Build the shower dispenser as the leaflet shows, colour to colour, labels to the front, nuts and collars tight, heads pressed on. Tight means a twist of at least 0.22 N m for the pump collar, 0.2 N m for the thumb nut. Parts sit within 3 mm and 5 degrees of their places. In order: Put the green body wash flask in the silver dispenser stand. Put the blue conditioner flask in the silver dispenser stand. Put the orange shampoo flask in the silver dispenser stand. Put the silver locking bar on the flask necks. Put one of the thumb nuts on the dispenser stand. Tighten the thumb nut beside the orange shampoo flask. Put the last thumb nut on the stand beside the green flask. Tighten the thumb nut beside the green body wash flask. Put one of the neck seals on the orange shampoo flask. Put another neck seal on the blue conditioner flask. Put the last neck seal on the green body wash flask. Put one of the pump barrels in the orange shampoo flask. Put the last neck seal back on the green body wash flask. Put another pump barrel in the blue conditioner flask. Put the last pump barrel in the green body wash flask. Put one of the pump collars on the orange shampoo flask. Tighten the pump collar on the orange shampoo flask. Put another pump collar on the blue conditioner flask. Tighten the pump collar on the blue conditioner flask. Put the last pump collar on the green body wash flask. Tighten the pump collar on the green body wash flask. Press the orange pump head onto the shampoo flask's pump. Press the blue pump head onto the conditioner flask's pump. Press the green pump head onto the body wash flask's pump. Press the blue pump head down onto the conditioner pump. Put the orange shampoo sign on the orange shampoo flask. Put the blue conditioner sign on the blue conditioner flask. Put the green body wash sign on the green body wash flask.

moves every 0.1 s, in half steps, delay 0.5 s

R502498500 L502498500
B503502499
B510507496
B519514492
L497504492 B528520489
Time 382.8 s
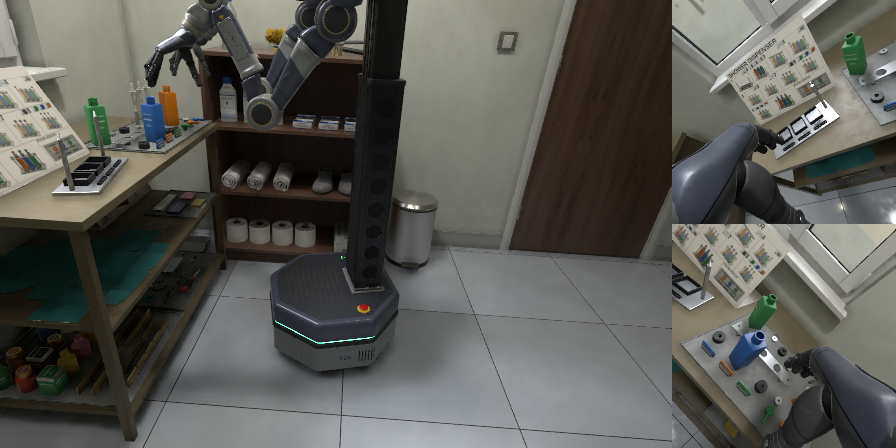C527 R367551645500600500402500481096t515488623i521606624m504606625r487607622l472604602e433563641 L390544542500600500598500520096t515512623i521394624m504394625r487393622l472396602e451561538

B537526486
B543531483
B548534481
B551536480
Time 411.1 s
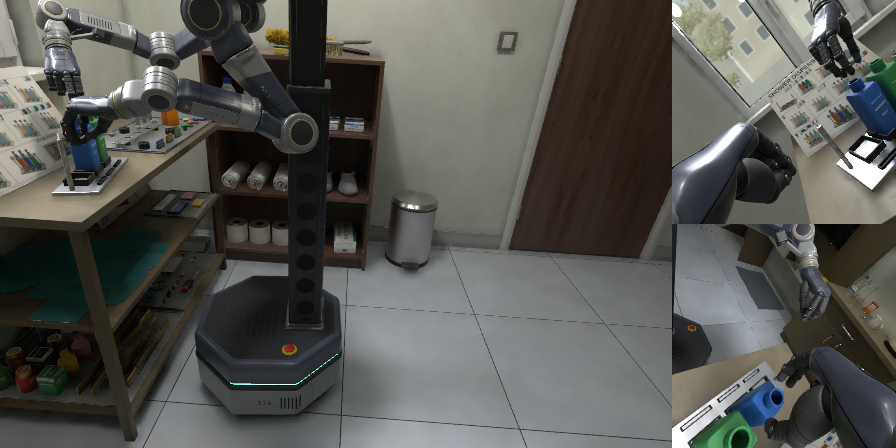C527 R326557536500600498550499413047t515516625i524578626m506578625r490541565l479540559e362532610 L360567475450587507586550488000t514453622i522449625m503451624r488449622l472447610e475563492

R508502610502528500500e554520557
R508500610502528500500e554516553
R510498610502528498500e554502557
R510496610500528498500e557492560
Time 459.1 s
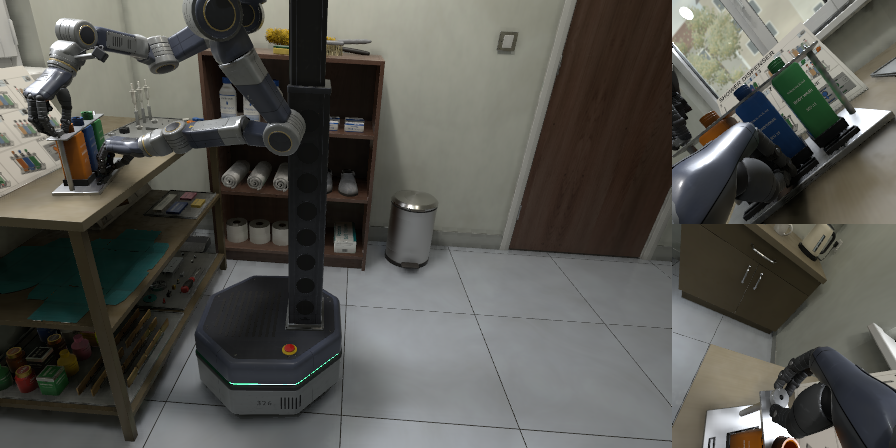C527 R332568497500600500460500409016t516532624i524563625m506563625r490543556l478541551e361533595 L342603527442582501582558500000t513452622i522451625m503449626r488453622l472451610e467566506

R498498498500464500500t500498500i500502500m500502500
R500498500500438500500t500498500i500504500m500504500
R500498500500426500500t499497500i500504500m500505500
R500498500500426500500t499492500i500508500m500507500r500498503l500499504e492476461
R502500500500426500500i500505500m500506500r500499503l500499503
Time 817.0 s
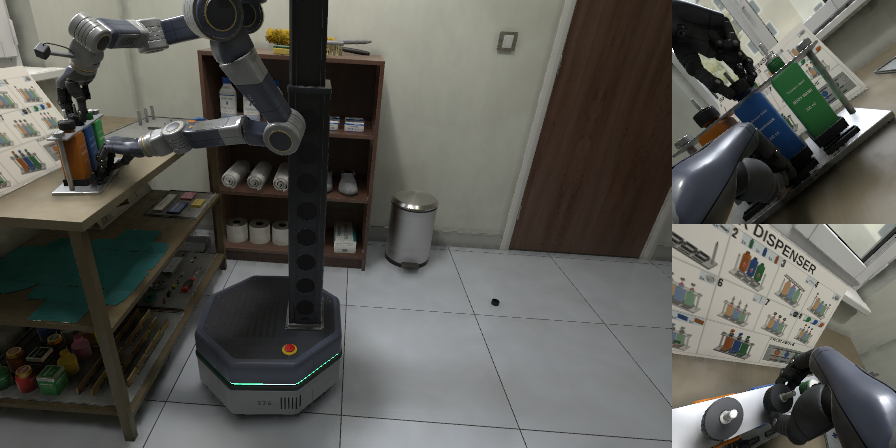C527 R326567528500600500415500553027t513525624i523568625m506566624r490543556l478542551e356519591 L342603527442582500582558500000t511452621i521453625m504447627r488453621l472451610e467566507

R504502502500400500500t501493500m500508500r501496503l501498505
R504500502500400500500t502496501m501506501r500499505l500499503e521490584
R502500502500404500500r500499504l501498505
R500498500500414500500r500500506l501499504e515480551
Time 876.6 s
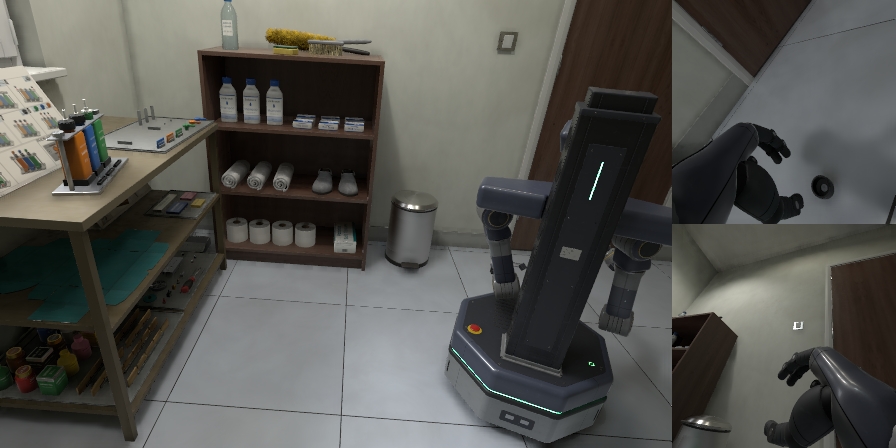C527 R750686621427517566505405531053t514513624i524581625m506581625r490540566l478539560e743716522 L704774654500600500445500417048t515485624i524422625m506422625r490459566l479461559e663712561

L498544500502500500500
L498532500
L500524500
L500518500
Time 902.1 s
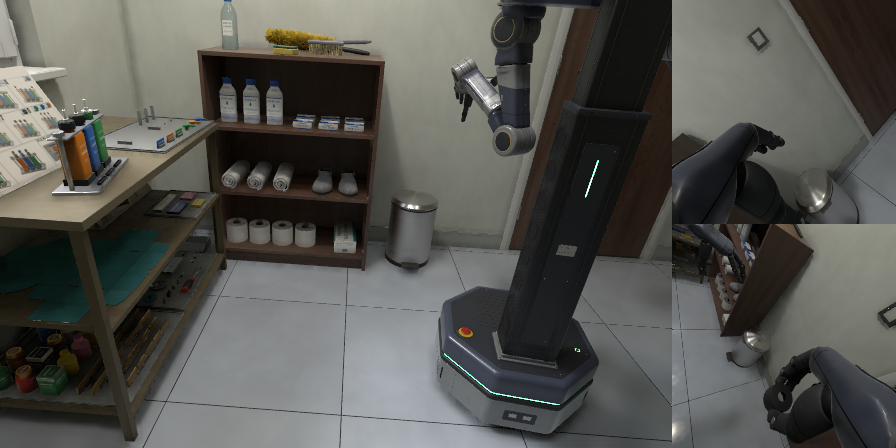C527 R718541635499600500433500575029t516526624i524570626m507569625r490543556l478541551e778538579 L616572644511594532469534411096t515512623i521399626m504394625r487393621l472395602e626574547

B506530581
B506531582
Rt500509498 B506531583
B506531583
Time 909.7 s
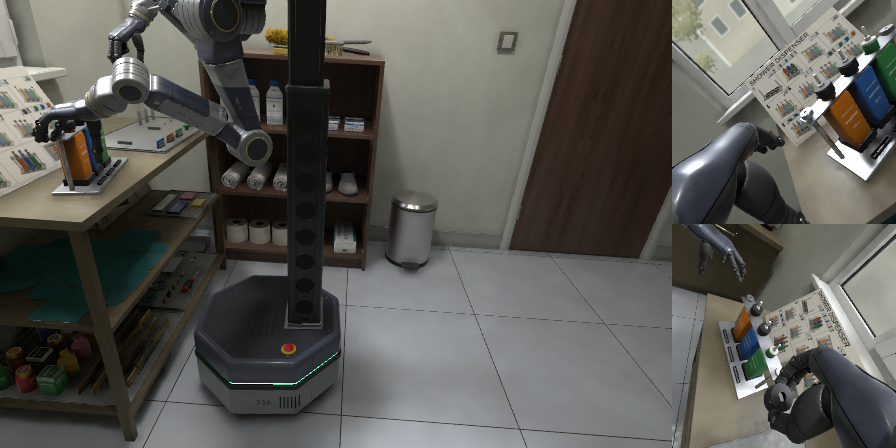C527 R344541578500600500438500422028t516526624i524570625m506569625r490543556l478541551e392538649 L352572476466594506593534484096t515512623i521399626m504394625r487393621l472395602e445574504

Rt501515496
hold
hold
hold
hold
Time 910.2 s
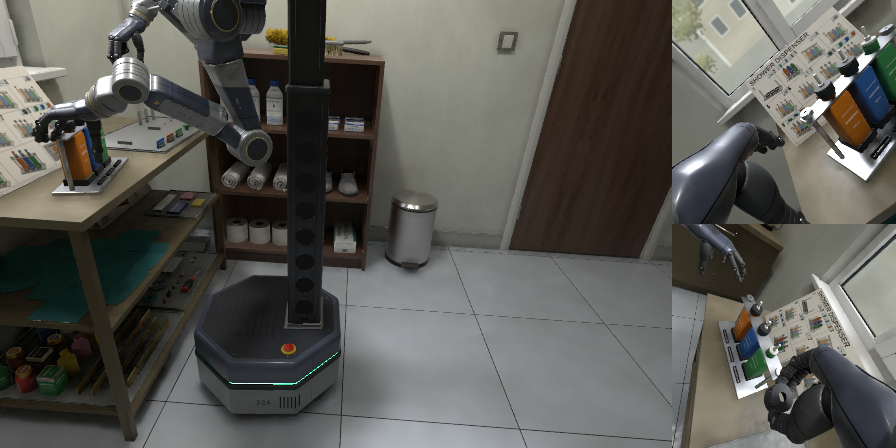C527 R344541578500600500438500422028t516526624i524570625m505569625r490543556l478541551e392538649 L352572476466594506593534484096t515512623i521399626m504394625r487393621l472395602e445574504

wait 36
R499490492500496500500 Lt500490502i500502500m500505500r500506500l500503502
R495482488500494500500t500515496i498490498m501494498 Li500502500
R497486492500496500500 Lm500505500r500506500l500503502e505500491
R502494496 Lt500496500m500505500r500506500l500503502
Lt500497499m500505500r500506500l500504502e510500483
Li501495498m500505500r500506500e514500478
Lt499496500i501491498m500505500r500506500l500502501
Lt499494500m500505500r500506500l500501501e510500483
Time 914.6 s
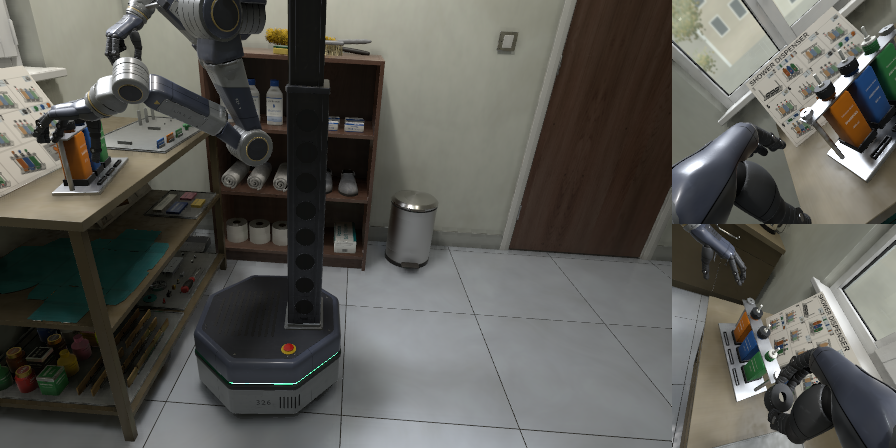C527 R343539576500600500440500420028t515526624i523570625m506569625r490543556l478541551e389536649 L352572475466594506593534484086t515503625i520405627m504399625r487399621l472398604e446574503

Rt501514497i499491498 Lt500494500i500493498m500505500r500506500l500502501e514500478
Lt500495500m500505500r500506500l500503501e512500479
Lt500495500m500505500r500506500l500505502e512498481
Lt500495500m500505500r500505500l500505502e512498481
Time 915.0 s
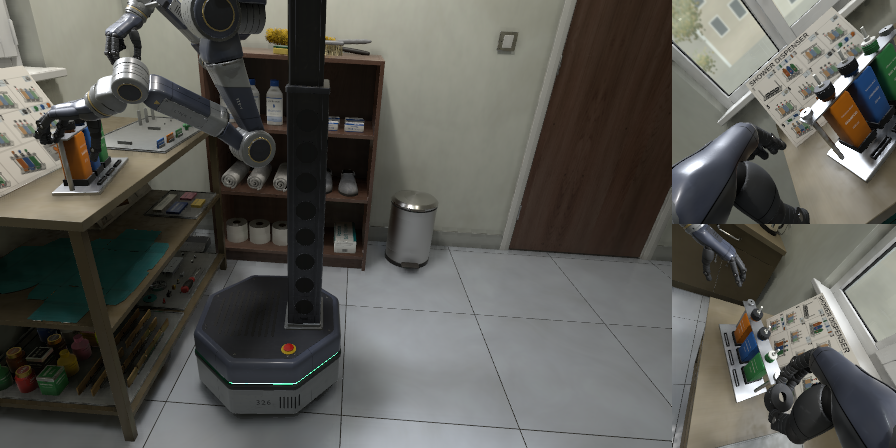C527 R344539576500600499440500420028t515526624i523570625m506569625r490543556l478541551e389536649 L352572476466594506592534484081t515500624i521403627m504405625r487406621l472402606e448574500

Rt501513497i499492498m500495499 Lm500505500r500505500l500506501e512498479
Rt501512497 Lt500496500m500505500r500505500e514498476
Rm500496499 Lt500496500m500505500r500505500l500504500e515496474
Ri499493498 Lm500505500r500505500l500504500e515494472
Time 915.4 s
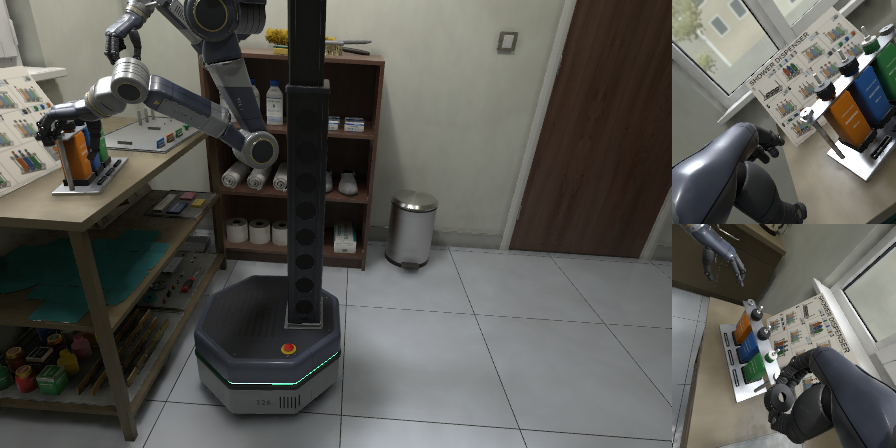C527 R344539576500600499440500420028t515526624i523570625m506569625r490543556l478541551e389536649 L352572476466594506593534484074t515493624i521397625m504411625r487414621l473408608e451574495

Rt502511497 Lt500497500m500505500r500505500l500505500e517494468
Lt500497500m500505500r500505500l500505500e518492464
Rt502512497 Lt500497500m500505500r500505500l500504500e520490460
Rt502515496i499491498m500495498 Lt500497500m500505500r500505500l500505500e521486456
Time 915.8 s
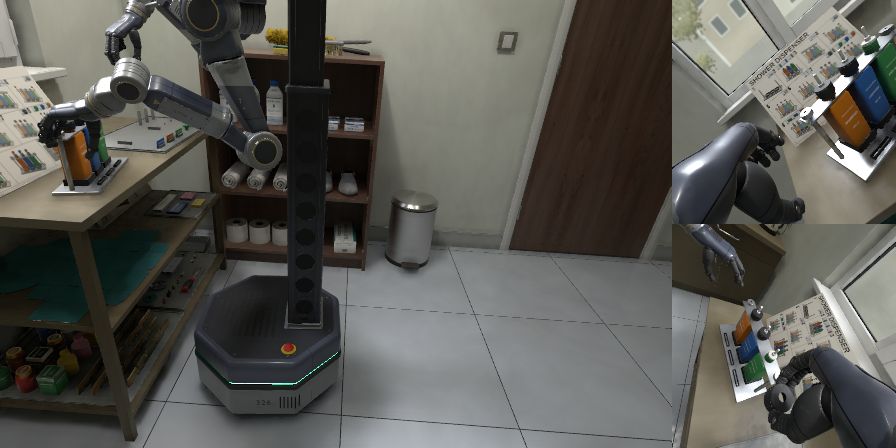C527 R344539576500600499440500420028t515526624i523570625m506569625r490543556l478541551e389536649 L352572476466594506593534484065t515488624i521397625m504417625r487420621l473414609e454573490

Rt502517496i499490498m500493498 Lt500497500m500505500r500505500l500505500e523482449
Lt500497500m500505500r500504500l500504500e522478443
Lt500497500m500505500r500504500l500505500e522474437
Rt501516496m500494498 Lt500497500m499505500r500504500l500505500e519470434
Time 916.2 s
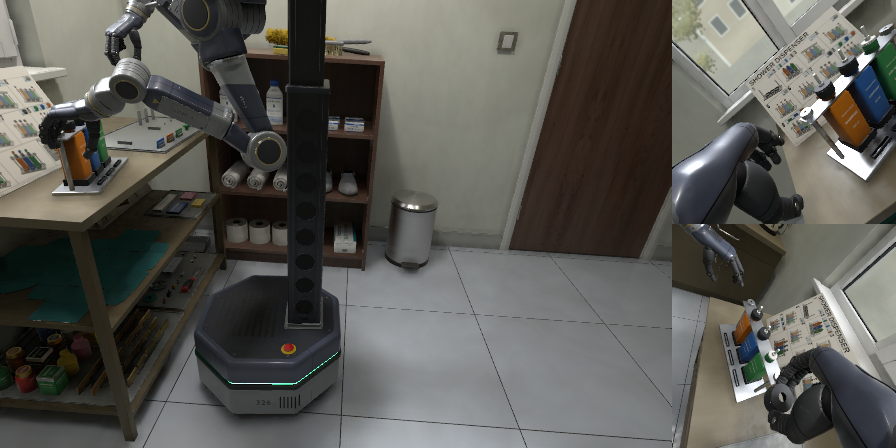C527 R344539576500600499440500420029t515526624i523570625m506569625r490543556l478541551e389536649 L352572475466594506593534484059t515484624i521397625m504424625r487426621l473420609e458571482

Rt501514496i499491498 Lt500497500m499505500r500504500l500505500e517466432
Rm500495498 Lt500497500m500505500r500504500l500505500e515460430
Rt501512497i499492498 Lt500497500m500505500r500504500l500505500e511454430
Lt500497500m500505500r500504500l500505500e507452433
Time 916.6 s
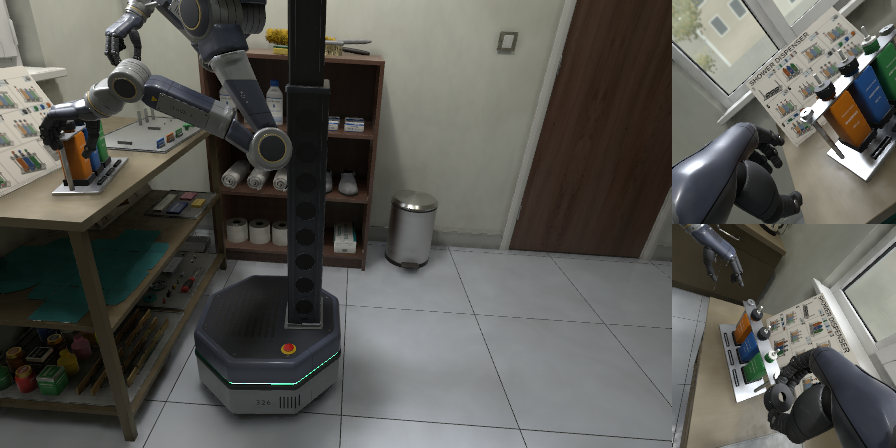C527 R344539576500600499440500420028t516526624i524570625m506569625r490543556l478541551e389536649 L352572475466594506593534484052t515481624i521397625m505430625r487432621l473426609e463567470

R500500498500496500500 L504502504t500497500m500505500r500504500l500505500e506456443
R493500491500484500500 L512506517500498504500t500497500m500505500r500504500l500505500e514476484
R488500481500472500500t501514496 L520512534501496506500t500496500m500505500r500504500l500505500
R485504473500464500500 L529516549501494508500t500496500m500505500r500505500l500505500
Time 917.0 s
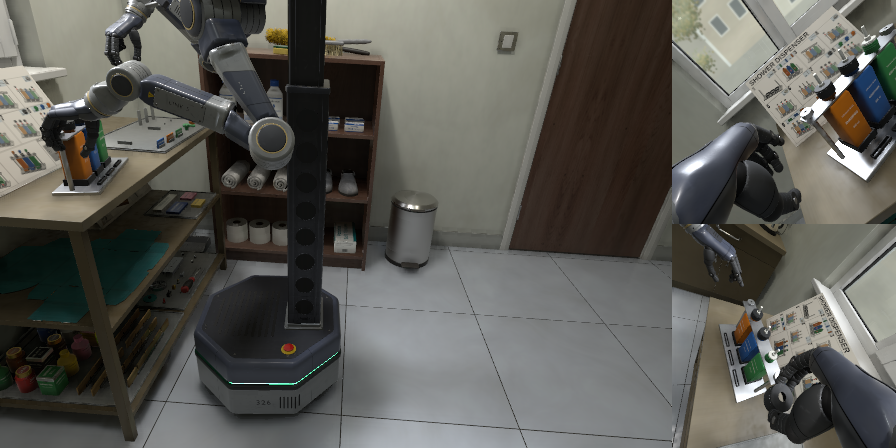C527 R344539576500600499440500420028t516526624i524570625m506569625r490543556l478541551e389536649 L352572475466594506593534484046t515478624i521397625m504436625r487437621l472432609e466558455

R481508470500462502500 L535520563501494510500t500496500m500505500r500505500l500505500
R481512468500464502500 L532522571501494510500t500496500m500505500r500505500l500505500e545502568
R480514466500464500500t502516496i498490498m500493498 L526524578503494510500t500496500m500504500r500504500l500505500e534500555
R478514464500464500500 L514528579503494510500t500496500e520508558
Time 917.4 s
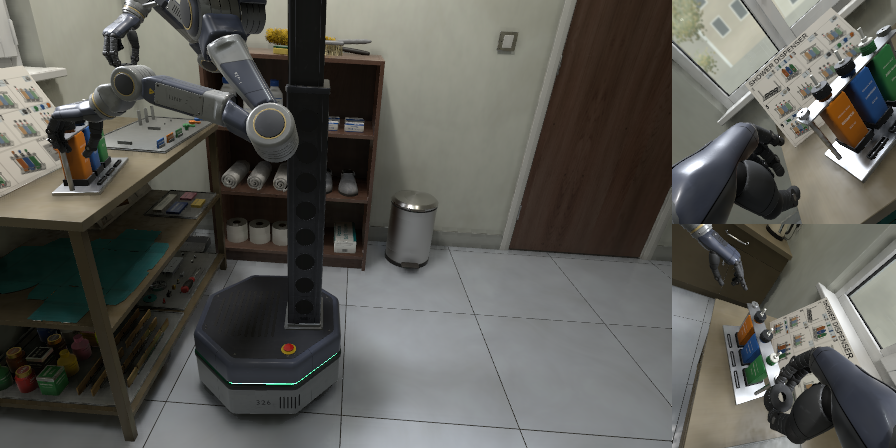C527 R342539574501600500450500414028t516526624i524570625m506569625r490543556l478541551e387536647 L354574479464593505592536485039t515474624i521397625m504442625r487442621l472439609e470553451

R476516464500464500500t502517496 L500530580501494510500t500496500e508520578
R476516464500462500500t502516496 L488530580501494510500t500496500e497526589
R478516464498462502500 L480530577501496510500t500496500e491524589
R480516466498462502500t501514497i499491498m500495499 L476530575501496510500t500496500e485520590
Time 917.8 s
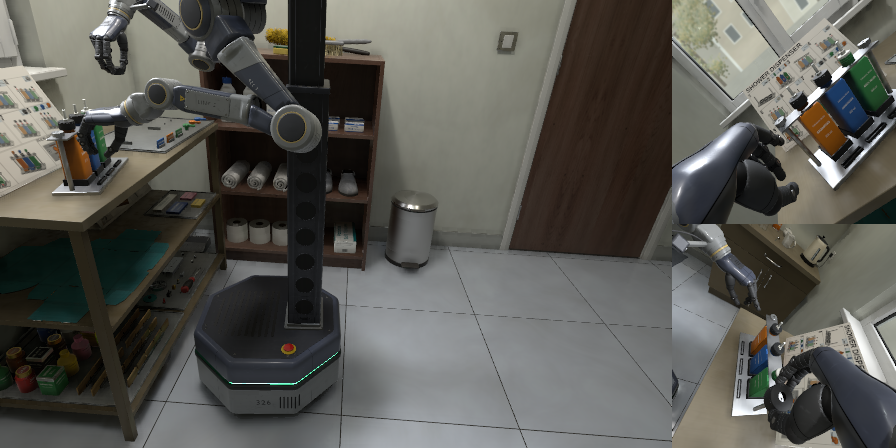C527 R337541567500600500476500403028t516526624i524570625m506569625r490543556l478541551e379534642 L360579494457590504590544491032t515469624i521397625m504448626r487448622l472445609e480553466

R481516468500462500500 L472530573501494510500t500496500e484514592
R483514470500464500500t501513497i499492498 L467532568501494510500t500496500e475512587
R485512471500464502500t501512497 L460534559501496510500t499496500e468512576
R485512473500462502500t501511497i499493498m500496498 L455536535t499496500e458520545
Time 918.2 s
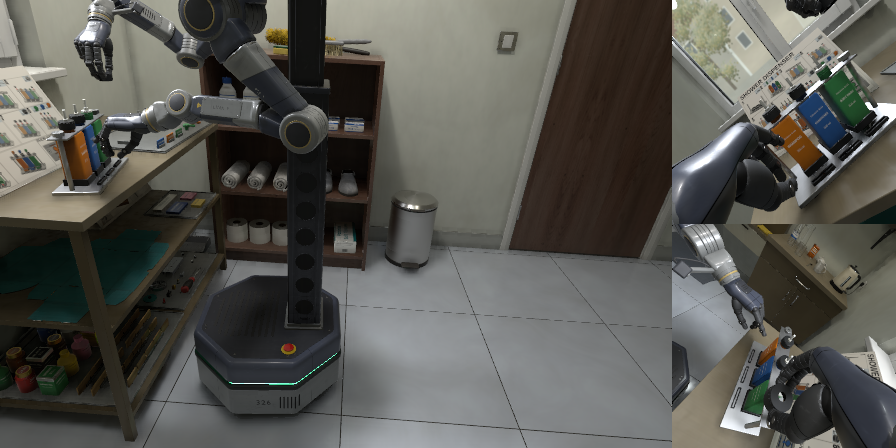C527 R332545559500600500505500400028t516526624i523570625m507568625r490543556l478541551e372532634 L358585511450586502586550496026t515464624i521397625m504449625r487449621l472447609e481558485

R488510477500462502500t501510498 L457538511500500504500t500494498i500503501m500502499r500480500l500484500e455526513
R490508479500462500500m500497499 L470534499500500502500t502484493i500509502m501505497r500481500l500481500e466522502
R488506481500464500500t501513497m500496499 L477534490t504474486i500509501m501508495e474516501
R486506485500466500500t501515496i499492499m500495499 L483530492t503473485i499507500m501509495
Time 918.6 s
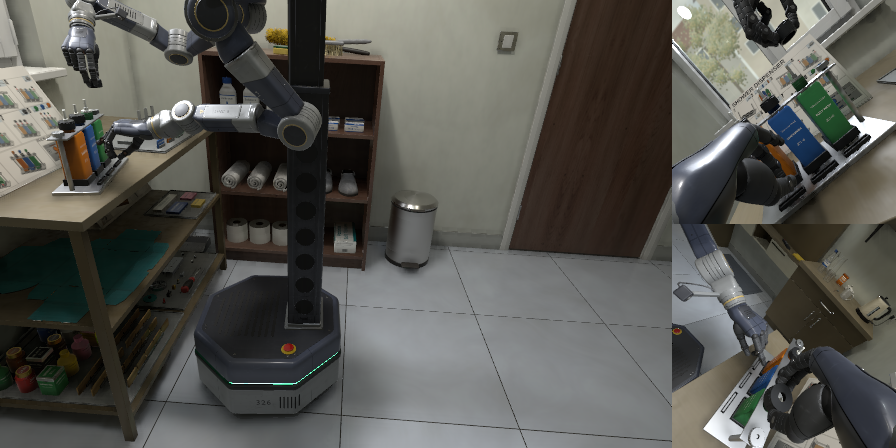C527 R327549552500600500533500406028t516526624i524570625m507569625r490543556l478541551e365528624 L349592526444583500583556500022t515460624i521397625m504449625r487449621l472447609e475561504

R491506489500470500500 L489524495t502483490
R497502494500482500500 Lt500495497m500503499
Rt501513497 L501504494t499497500i500505497m500501500r500507500l501507500
Rt501511497i499492498m500495498 L501502494r500510500l501511500
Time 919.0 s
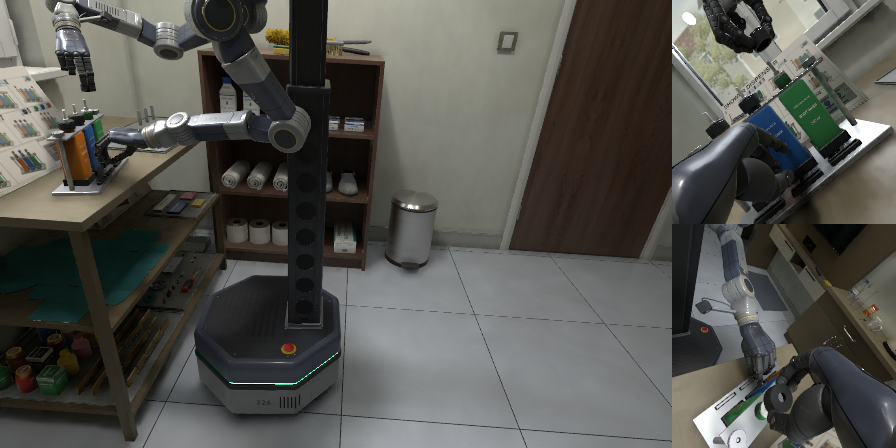C527 R325550548500600500556500417029t516525624i524570625m506568625r490543556l478541551e360524617 L344598528441581501581559499004t517451621i521414629m504451625r487432622l472431610e470564507

Rt501510498 Lr500509500
Ri499493498m500496499 Lt500497499i500502499
Lt500497498l500501500
R504500500t501512497 L506498497t496526512i501507499m499492504r500505500l500505500
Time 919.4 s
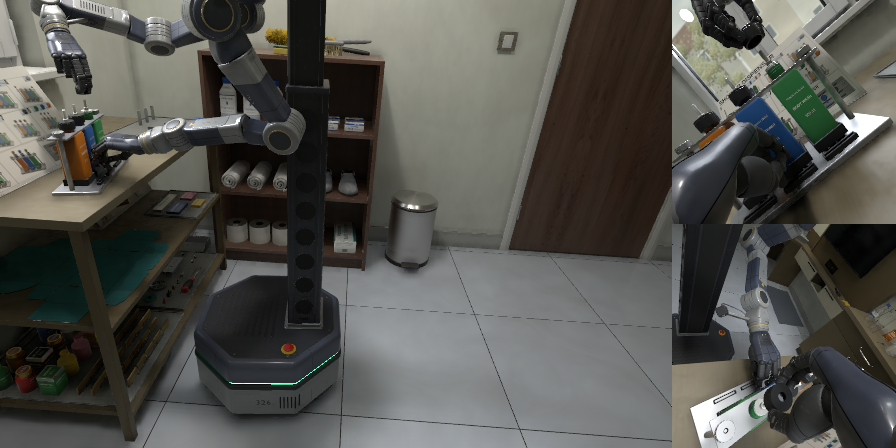C527 R323551547500600500570499429028t516526624i524570626m507569625r490543556l478541551e357521610 L342601528442581501581558500000t519432612i520424628m505457621r487431622l472429609e467565507

R506500499 L508498497i501507500
Lr500505500l500506500
Lt498511504i500505500r500505500l500505500
Rt501512497i499492498m500495498 Li500506500r500505500
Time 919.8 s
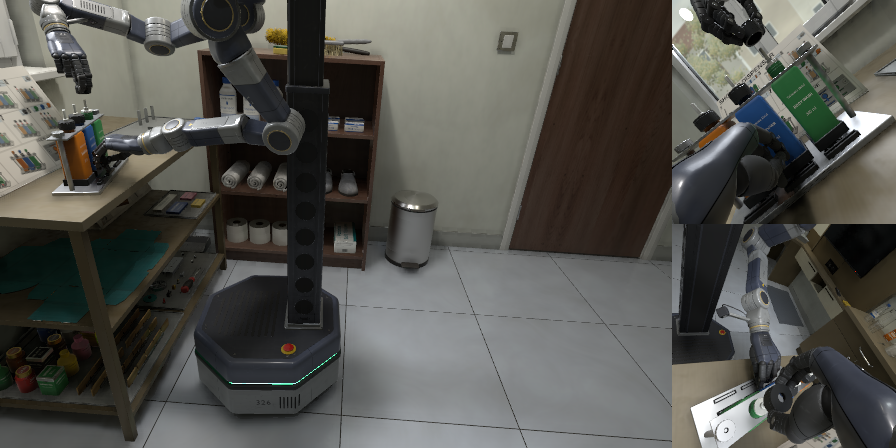C527 R323551547500600500570499428029t516525624i524570625m507568625r490543556l478541551e357521610 L341602528442582500582558500000t519430612i520424626m505457621r487440622l473439609e467565507

Li500506500r500503500
L502502500i500506500
Rt501513497 L502506500i500506500
Rt501514496 L502510502i500506499
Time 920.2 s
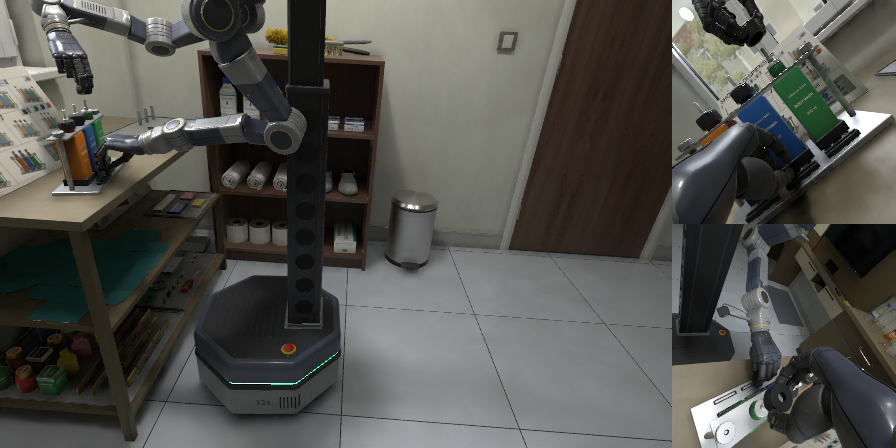C527 R324551547500600500570499428029t516526624i524570625m507569625r490543556l478541551e358521610 L342602527442582500582558500000t516453623i521432626m504451625r487446622l472445610e468565507

L502514502i500506499
L502516500i500506500
Rt501515496i498491498m500494498
Rt501516496 Li499507499
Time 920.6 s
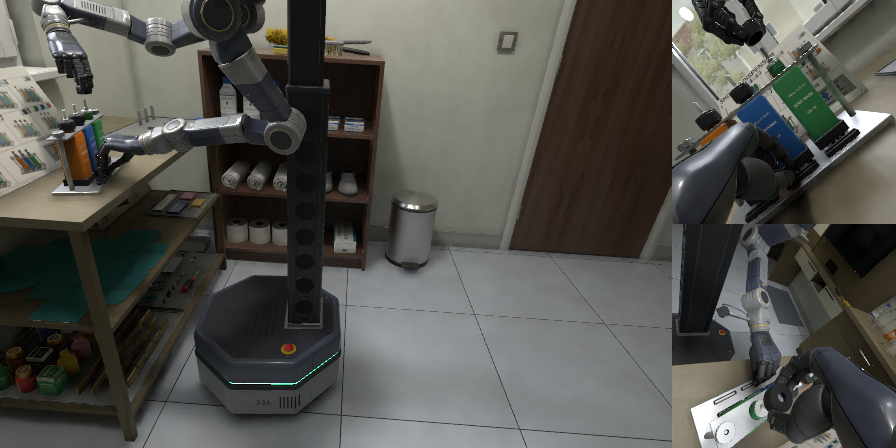C527 R324551547500600500570499428028t516525624i524570625m507568625r490543556l478541551e358521610 L342602527442582500582558500000t516455624i521440626m504450625r487449622l473447609e468565506

Lt500498499i499506498m500503499r500504500l500504500
hold
R498506498i499490498
R494526497 L498512496
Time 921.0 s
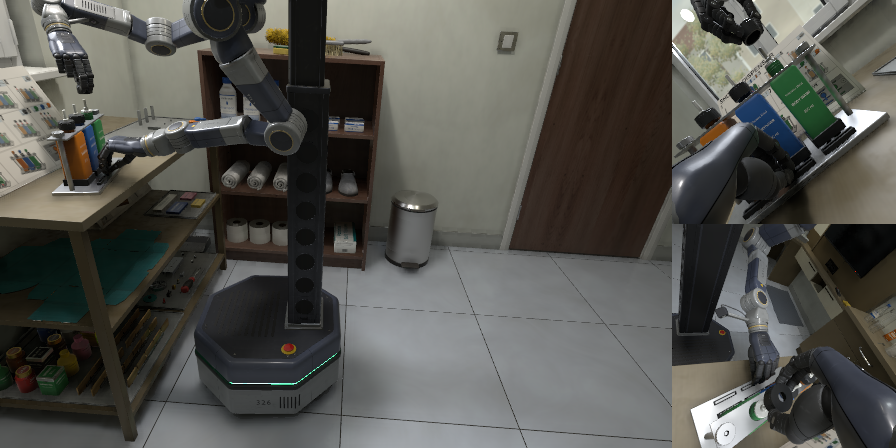C527 R324551547500600500570500428028t516526624i524570625m507569625r490543556l478541551e358521610 L343603528442581500581558500000t515453623i522443627m504449625r487449622l473447609e468565506

R492542497
R498546498
R502542500
R502532500500500502500
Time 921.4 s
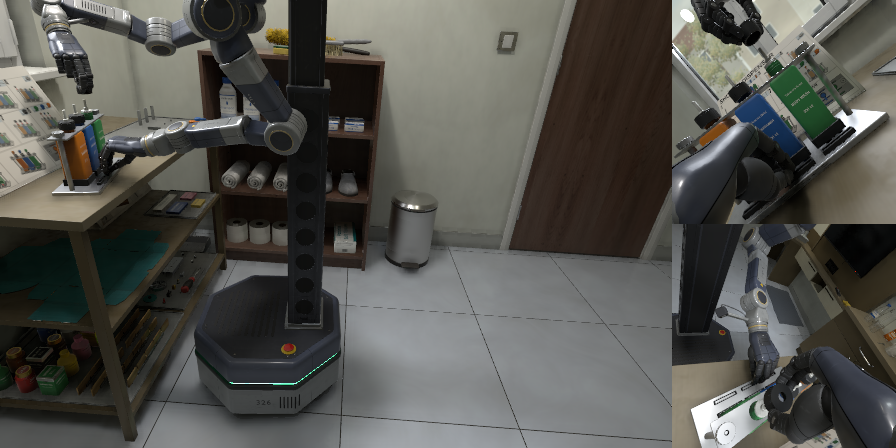C527 R324552547500600500570500428028t516526624i523570625m507569625r490543556l478541551e358521610 L343603528442581500581558500000t515453623i521444626m503449625r487453622l472451610e468565506

R500522498t501514496i499491498
R500518498e500500504
R500514498e500500502
R500508500t501513497m499494498
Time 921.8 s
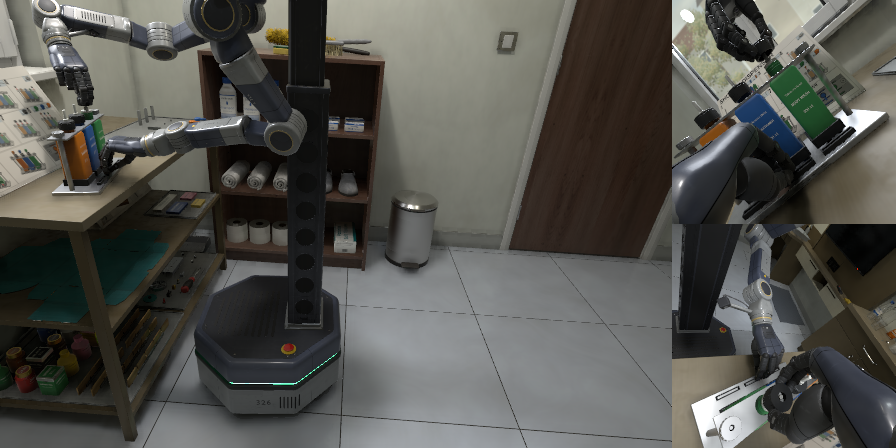C527 R323561546500600500570500428028t516526624i524570625m507569625r490543556l478541551e359525609 L343603528442581500581558500000t515453623i521444626m503449625r487453622l472451609e468565506

hold
Rt501510498i499494499m500494499
Ri499495499m500495499
Rt502515496i499492498m500493498
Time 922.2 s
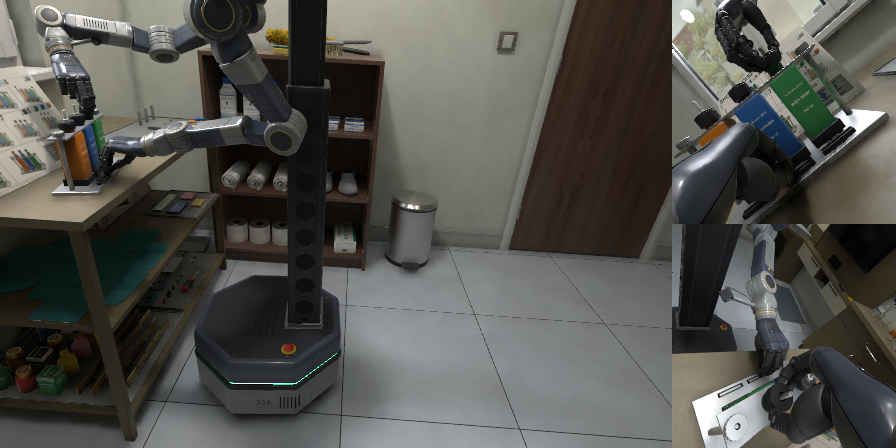C527 R323566546500600500570500428024t515529623i523568625m507568625r490543556l478541551e359527609 L343603528442581500581558500000t515453623i521446626m503449625r487453622l472451609e468565506

R500502500502502500500t503517495i499491497m500492497
R500502500502506500500
R500502500500512500500t503518495i498490498
R500502500500530500500t503521494i498488498m500490497
R500504500500564500500t503522493i498488497m500489496
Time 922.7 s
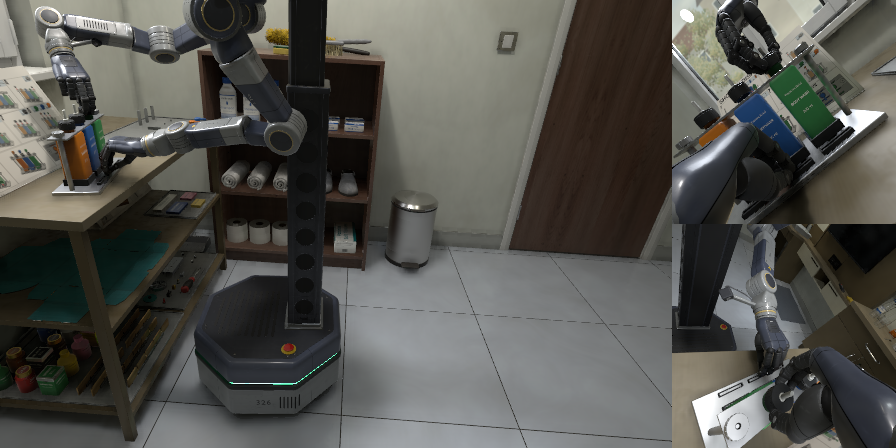C527 R323566546500600499570500428026t514527624i524569625m506568625r490543556l478541551e359527609 L343603528442581500581558500000t514452623i521445626m503449626r487453622l472451609e468565506

R500504500500592500500e546548572
R500504502500604500500t503521494m500490497
R500504502500606500500
R498504500500604500500
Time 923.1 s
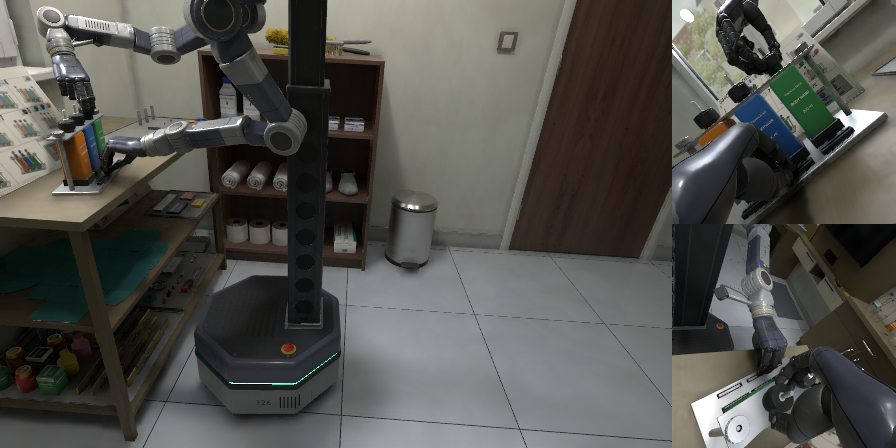C527 R323566546500600500561500421027t515527624i524570625m506569625r490543556l478541551e361529612 L343603528442581500581558500000t514452623i521445626m503449626r487453622l472451609e468565506

R498504500500604500500
R500504500500604500500
R500504500500604502500e509520491
R500504500500604502500
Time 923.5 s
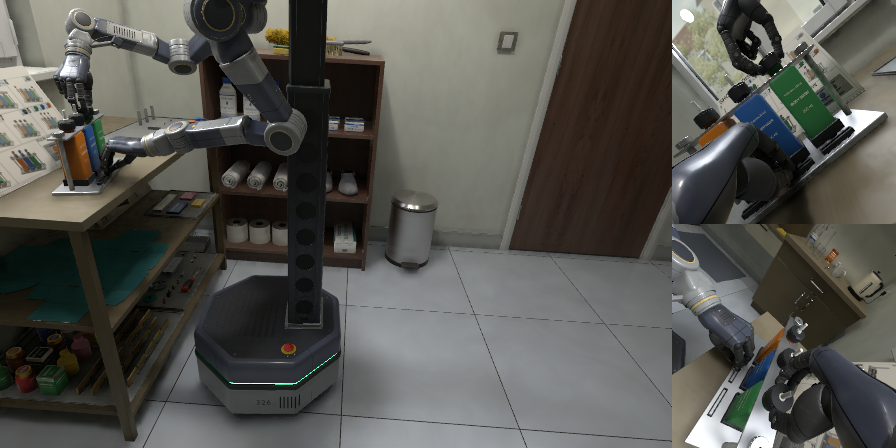C527 R323566546500600500492500400027t515527624i524569625m506569625r490543556l478541551e371539625 L343603528442581500581558500000t514452623i521445626m503449626r487453622l472451609e468565506

R498504500500606500500
R498504498500606500500t502520494m500491497
R498504500502604500500e468494421
R498504500502604500500
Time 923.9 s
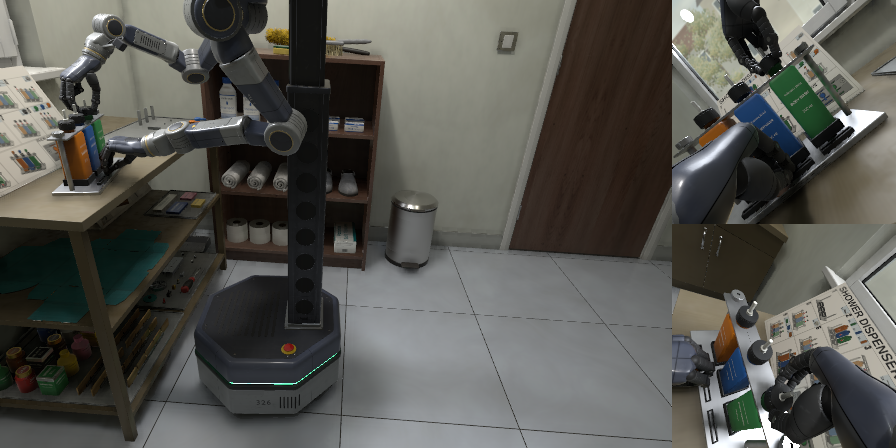C527 R323566546500600500424500435027t515527624i524570625m506568625r490543556l478541551e376545627 L343603528442581500581558500000t514452623i521445626m503449626r487453622l472451609e468566506

R498502500502590502500
R500502500502550502500
hold
Li499505498
